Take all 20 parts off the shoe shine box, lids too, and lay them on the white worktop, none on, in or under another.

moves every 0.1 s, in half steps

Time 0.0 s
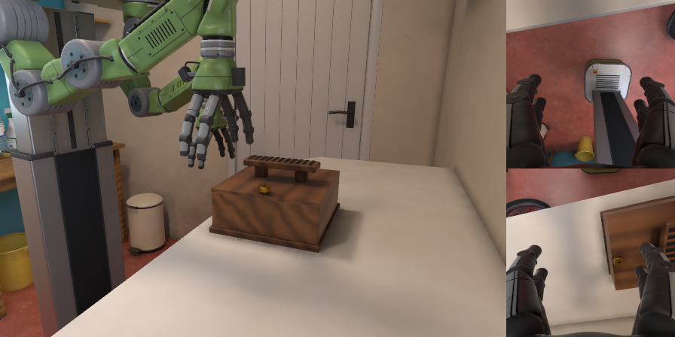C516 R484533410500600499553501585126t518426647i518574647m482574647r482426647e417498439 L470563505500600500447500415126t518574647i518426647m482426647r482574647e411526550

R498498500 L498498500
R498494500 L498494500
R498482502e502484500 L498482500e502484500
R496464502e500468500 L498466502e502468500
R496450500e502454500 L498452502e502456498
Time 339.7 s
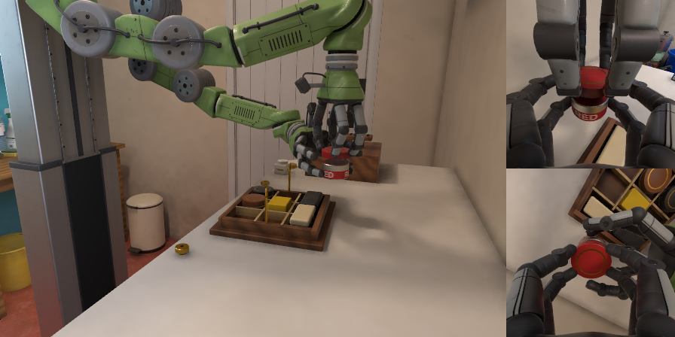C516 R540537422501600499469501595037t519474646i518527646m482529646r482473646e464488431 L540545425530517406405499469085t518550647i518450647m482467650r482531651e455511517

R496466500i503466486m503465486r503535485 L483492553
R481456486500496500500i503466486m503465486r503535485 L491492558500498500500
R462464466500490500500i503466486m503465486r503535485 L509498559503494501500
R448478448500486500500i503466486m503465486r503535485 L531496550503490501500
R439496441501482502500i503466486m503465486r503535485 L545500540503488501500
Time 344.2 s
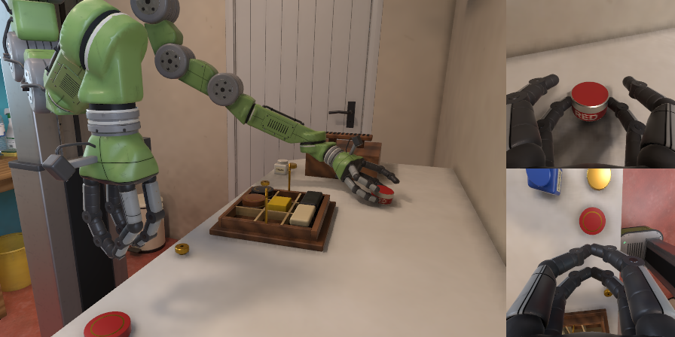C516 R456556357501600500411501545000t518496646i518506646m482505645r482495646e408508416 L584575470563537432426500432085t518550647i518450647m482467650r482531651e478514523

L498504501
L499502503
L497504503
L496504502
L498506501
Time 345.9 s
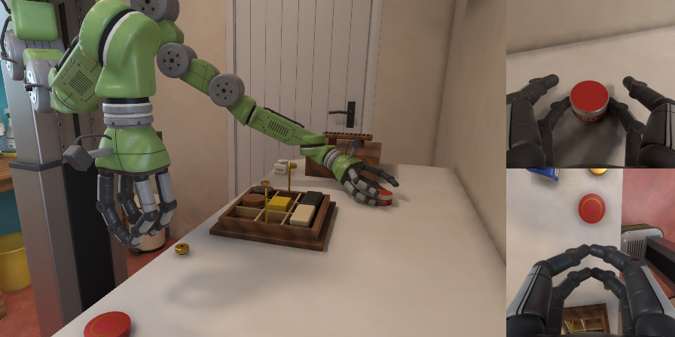C516 R460555365501600500411501545003t518488645i518508644m482509644r482492644e408508420 L584577470563537432426500432085t518551647i518450647m482466651r482531651e479514523

R535476585m500529502r500470502 L489494511t500503500i500497500m500498500r500502500
R536478589t500488500 L480486519t500504500i500496500m500498499r500503499
R536480589m500506500 L469478530t500507500i500491500m500493498r500507498
R536480587503498501500 L462468535t500506500i500492500m500490497r500510497
R535484585 L461462531t500503500i500495500m500487497r500512497
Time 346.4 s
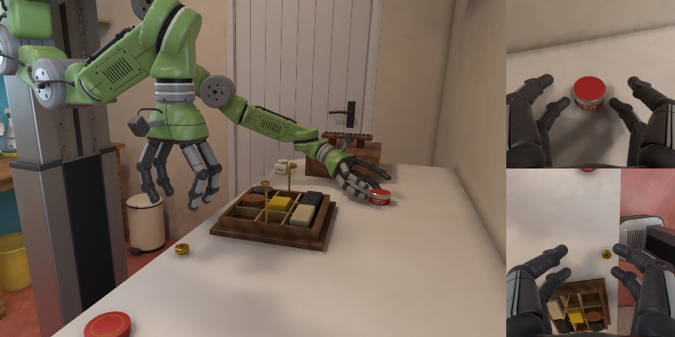C516 R470549388500600499410501544059t518462647i518538646m482538646r482463646e407507428 L578573476563538432426500432101t518558647i518441647m482460649r482538649e470515526

R534488583 L467454520497502499500t500498500i500500499m500488498r500513498
R533492581 L474450504494506496500t500496500i500503500m500493499
R535496581 L482446492493508494500t500495500i500504500
R538500582 L488444486493508494500t500496500i500504500
R539500585 L489442483491508495500t500496500i500505500
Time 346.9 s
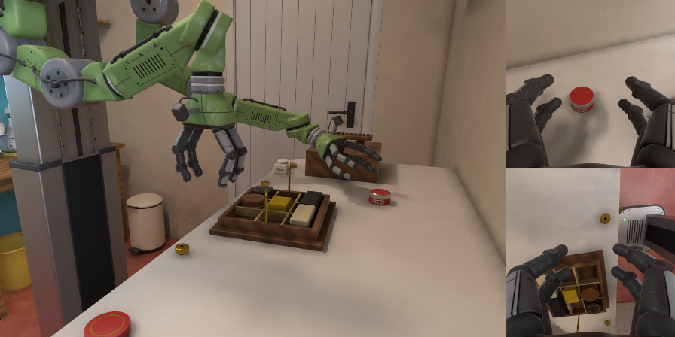C516 R480547410500600500410500544060t518462647i518538646m482538646r482462646e410507433 L572560476561533428424500435094t518554647i518444647m482449647r482550647e461514528

R537498584 L491450484493506494500t500497500i500505500
R534496583e519492516 L493460488494506496500i500505500e497500499
R534496583 L494470490i500503500
R539498585 L494476492497502497500e502490499
R540500583 L496488495
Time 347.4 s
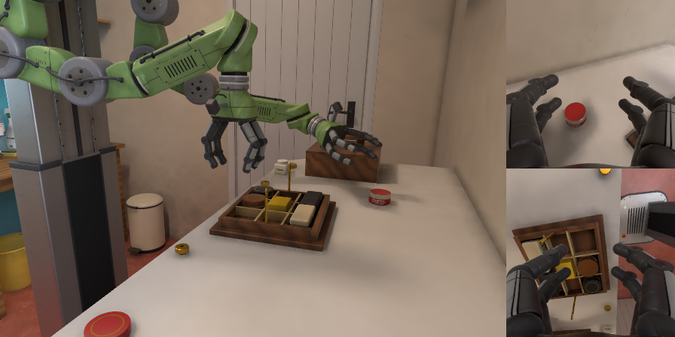C516 R490547433500600500410500544060t518462647i518538646m482538646r482462646e417506438 L570550473559528424421499438086t518551647i518449647m482449647r482551647e459513528

R540498581 L499494498
R539500579 L499498498500502500500
R537500580
R535506581
R533518575
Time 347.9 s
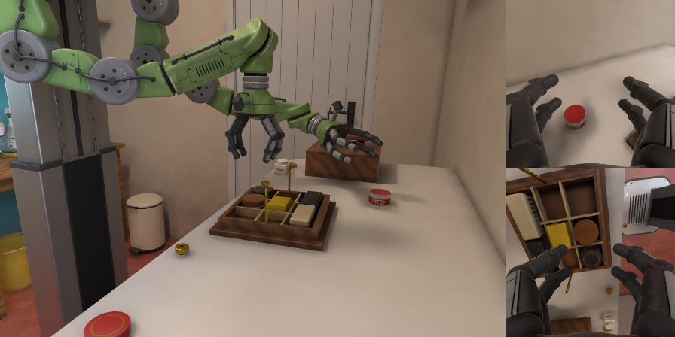C516 R500548453500600500410500544060t518462647i518538646m482538646r482462646e427506445 L571550473558528424421499439085t518551647i518449647m482449647r482551647e460512528

R525548555
R515572531
R507576512
R501566502
R499550498
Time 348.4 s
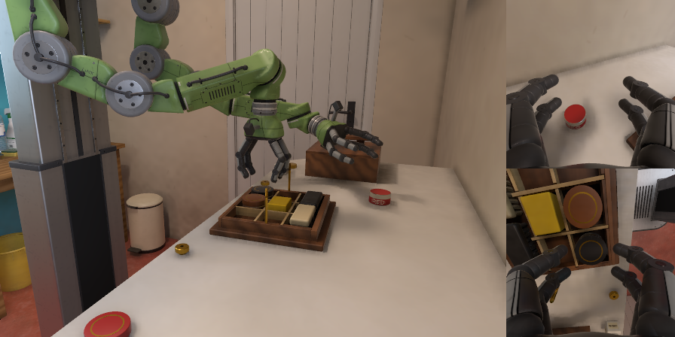C516 R505564464499600500410499544060t518462647i518538646m482538646r482462646e431513448 L571550473558528424421499439085t518551647i518449647m482449647r482551647e460512528

R497534497
R497516497
hold
R497500499
hold
hold
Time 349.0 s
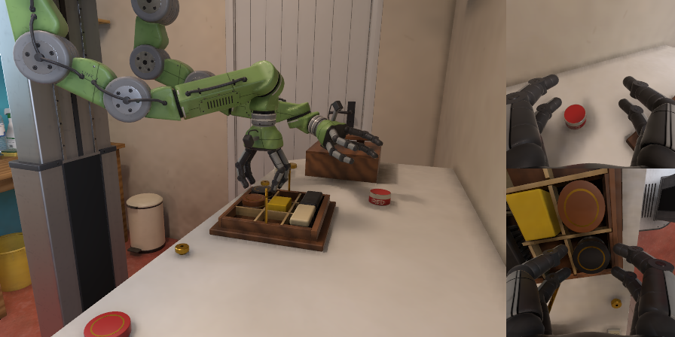C516 R505569464500600500410500544060t518462647i518538646m482538646r482462646e430516448 L571550473558528424421499439085t518551647i518449647m482449647r482551647e460512528

hold
R499498498
R498498496
hold
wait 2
R498502501
